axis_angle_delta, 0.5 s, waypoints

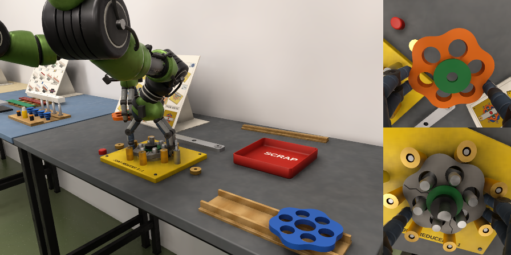R 424 15 891, 0 0 -100, 42 -91 0, 101, tips 0 -59 146, 12 59 147, -12 58 147. L 514 203 951, 0 0 -100, 77 64 0, 100, tips 0 59 146, 12 -58 147, -12 -56 147. Base. Camera -124 -647 1202, 71 65 -29, 67 -74 -4

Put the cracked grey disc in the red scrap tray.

right position: 0.3 -0.2 5.3; rotation: 0.02 -0.04 -1.00 0.4; gripper: 8.6; thumb: 0.0 1.7 0.2; index: 0.0 -1.7 0.1; middle: 0.0 -1.5 0.1
left position: 0.0 0.0 0.0; rotation: 1.00 0.09 0.01 0.1; gripper: 8.5; thumb: 0.0 -1.7 0.1; index: 0.0 1.5 0.1; middle: 0.0 1.3 0.1
base: 0.0 0.0 0.0
